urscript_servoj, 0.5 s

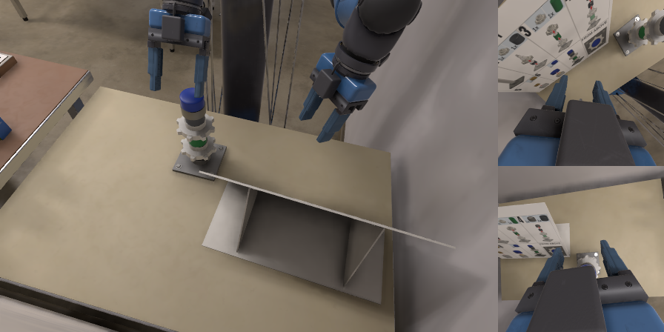R joints -15 -26 143 -19 -86 30, 370 -213 311, 55 -19 -81, -33 -94 -1, 72. L joints -19 8 111 12 -110 -48, 460 39 278, 8 -23 -97, -95 -32 0, 50. Torso joints 842. Base. Camera 807 -170 689, -54 13 -83, 16 99 6
servoj([-0.2589, -0.4599, 2.4922, -0.3278, -1.4997, 0.5293]) # right
rq_move(59) # right
servoj([-0.3334, 0.1443, 1.9329, 0.2060, -1.9201, -0.8298]) # left
rq_move(119) # left
set_torso([0.842])
set_base([0.000, 0.000, 0.0000])

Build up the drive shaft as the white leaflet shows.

halt
